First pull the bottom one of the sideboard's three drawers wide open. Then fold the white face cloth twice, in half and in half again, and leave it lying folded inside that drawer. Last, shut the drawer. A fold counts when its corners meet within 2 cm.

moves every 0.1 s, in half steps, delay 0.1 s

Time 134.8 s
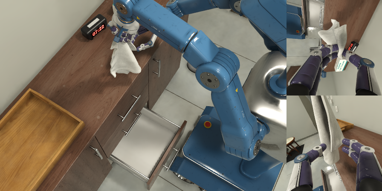C564 R486739426425524438441520579040t500471645i512528647m488528647e589675426 L477704409484597520411477540003t500525644i512505644m488505644e553666347

R490502485
hold
hold
hold
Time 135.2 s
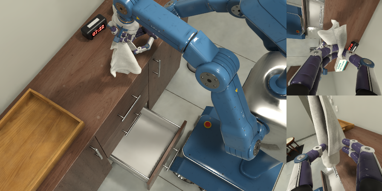C564 R483740424425524438442520579040t500471645i512528647m488528647e587677424 L477704409484597520411477540003t500525644i512505644m488505644e553666347

hold
hold
hold
hold
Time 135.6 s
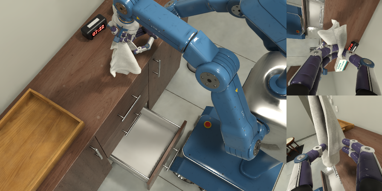C564 R483740424425524438442520579040t500471645i512528647m488528647e587677424 L477704409484597520411477540003t500525644i512505644m488505644e552666347

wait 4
Rt500501500i500498500m500498500
Rt500505500i500495500m500494500
Ri500495500
Rt500505500i500494500m500494500
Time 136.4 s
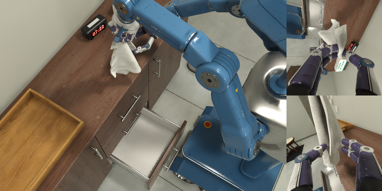C564 R483740424425524438442520579034t500474645i512525647m488525647e587677424 L477704409484597520411477540003t500525644i512505644m488505644e552666347

Rt500505500i500494500m500494500
Rt500505500i500495500m500494500
Rt500505500i500494500m500494500
Rt500505500i500494500m500494500
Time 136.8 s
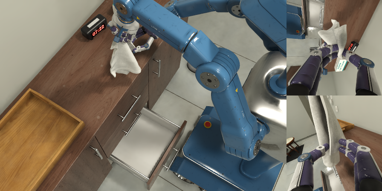C564 R483740424425524438442520579022t500480645i512519647m488518647e587677424 L477704409484597520411477540003t500525644i512505644m488505644e552666347

Rt500505500i500494500m500494500
Rt500505500i500494500m500494500
Rt500505500i500494500m500494500
Rt500505500i500494500m500494500
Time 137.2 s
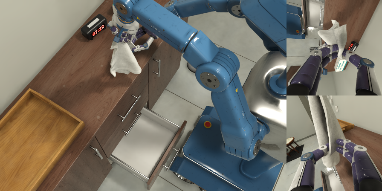C564 R483740424425524438442520579007t500487645i512511647m488510647e587677424 L477704409484597520411477540003t500525644i512505644m488505644e552666347

Rt500505500i500494500m500494500
Rt500505500i500494499m500494499
Rt500505500i500494499m500494499
Rt500506499i500494499m500494499
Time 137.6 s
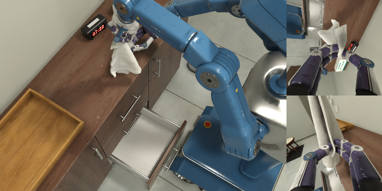C564 R483740424425524438442520579000t500490646i512507647m488506647e587677424 L477704409484597520411477540003t500525644i512505644m488505644e552666347

Rt500503499i500497499m500497499
Rt500510495i500492496m500492496
Rt500516492i500487494m500487494
Rt500519491i500485493m500485493
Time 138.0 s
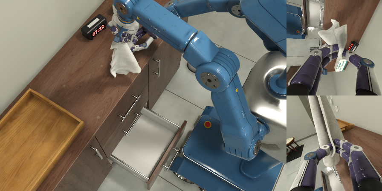C564 R483740424425524438442520579000t500491646i512506647m488505647e587677424 L477704409484597520411477540003t500525644i512505644m488505644e552666347

Rt500519491m500485493
R504498494
Lm500501500
hold
R504496494
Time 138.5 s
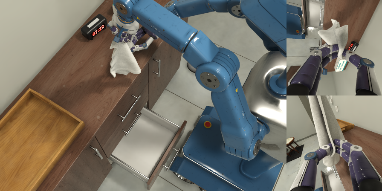C564 R483740424425524438442520579000t500492646i512506647m488505647e587677424 L477704409484597520411477540003t500525644i512505644m488505644e552666347

hold
R504498494
hold
hold
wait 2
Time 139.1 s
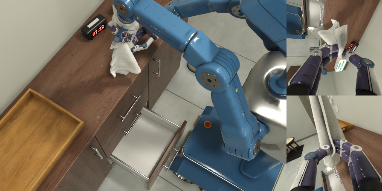C564 R483740424425524438442520579000t500492646i512506647m488505647e587677423 L477704409484597520411477540003t500525644i512505644m488505644e552666347

hold
hold
hold
hold
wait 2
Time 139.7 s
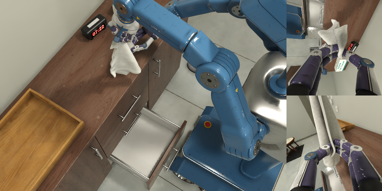C564 R483740424425524438442520579000t500492646i512506647m488505647e587677423 L477704409484597520411477540003t500525644i512505644m488505644e552666347

hold
hold
hold
R504498494
hold
hold
R505496496
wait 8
R507496502504498499500
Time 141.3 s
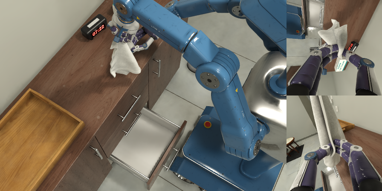C564 R484740423425524438442520579000t500492646i512506647m488505647e587677423 L477704409484597520411477540003t500525644i512505644m488505644e552666347

R509492507507498497500
R511488511509498495500
R513486512511496494500
R515484516515496494500
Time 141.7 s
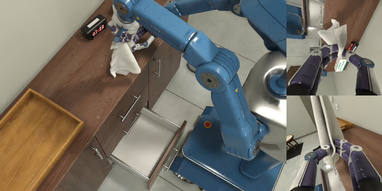C564 R485739425426529439441518579000t500492646i512506647m488505647e589675424 L477704409484597520411477540003t500525644i512505644m488505644e552666347

R515480518517496494500
R516478520518496491500
R519478521518494491500
R519476523520494490500 L507504497
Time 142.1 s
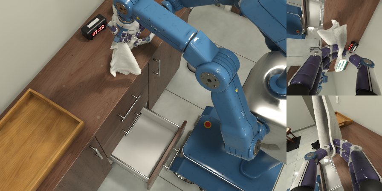C564 R487736430430539440439512579000t500492646i512506647m488505647e593672426 L477704409484597520411477540003t500525644i512505644m488505644e552666347

R519478523522494490500 L507508497
R519478523522492490500 L506510498
R519478523524492489500 L506514498
R517480521524494489500 L508518499
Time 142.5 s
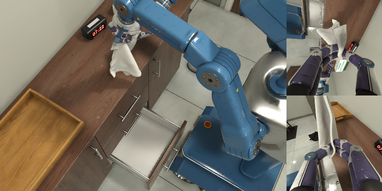C564 R491732436436553444436504577000t500492646i512506647m488505647e597669427 L477706410484597520411477540003t500525644i512505644m488505644e553665347

R516480520524494491500 L508518499501500497500
R518480519524494491500 L508520499
R516480520524494489500 L506522498
R515482516524492489500 L508522499
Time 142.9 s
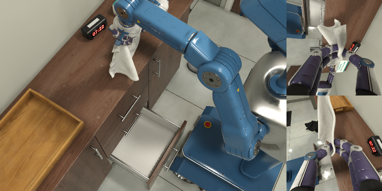C564 R494728441443567452432495574000t500492646i512506647m488505647e599668427 L477710410485597520411478539003t500525644i512505644m488505644e554665347

R514482514524492489500 L509524501501502497500
R512482510524494489500 L508524499
R510480509522494490500 L506524498
R509482507520494490500 L506520500502500499500
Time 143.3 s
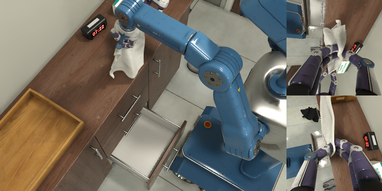C564 R497725445452579462428489569000t500492646i512506647m488505647e599667425 L478715411487597521411479540003t500525644i512505644m488505644e554665347

R510484505520494490500 L507520502
R508484503519494493500 L509518501
R507484502517494494500 L508516499499500498500
R506484500515496494500 L506514498
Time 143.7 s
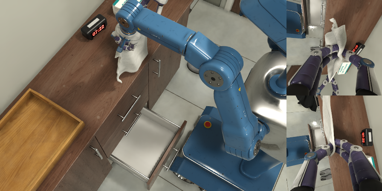C564 R498721448459587473424484563000t500492646i512506647m488504647e598668423 L478720411487597521411479540003t500525644i512505644m488505644e555665348

R506484498512496493500 L504512499
R505486496511496494500 L506508498502500499500
R505490496509498496500 L506504498
L506500498
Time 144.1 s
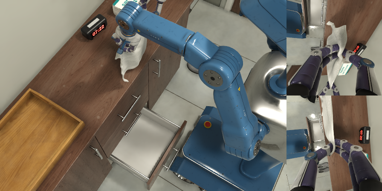C564 R498718449464591480422482559000t500492646i512506647m488504647e596669422 L479723411488597521410480540003t500525644i512505644m488505644e555665348

R507496495
hold
hold
hold
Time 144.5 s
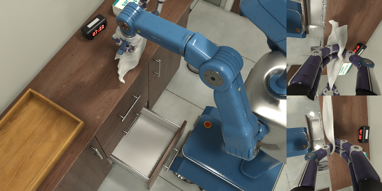C564 R498717448464592482421481559000t500492646i512506647m488504647e596669421 L479723412488597522410480539003t500525644i512505644m488505644e555665348

hold
R503500497
R504500499
hold
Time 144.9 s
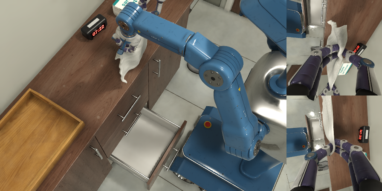C564 R498718448464592482421481559000t500492646i512506647m488504647e596669421 L479723412488597522410480539003t500525644i512505644m488505644e555665348

hold
hold
hold
hold
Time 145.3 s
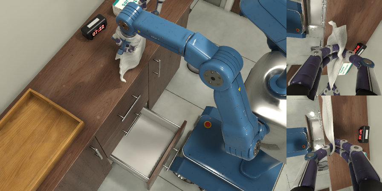C564 R498718449464592482421481559000t500492646i512506647m488505647e596669422 L479723412488597522410480539003t500525644i512505644m488505644e555665348

hold
hold
hold
hold
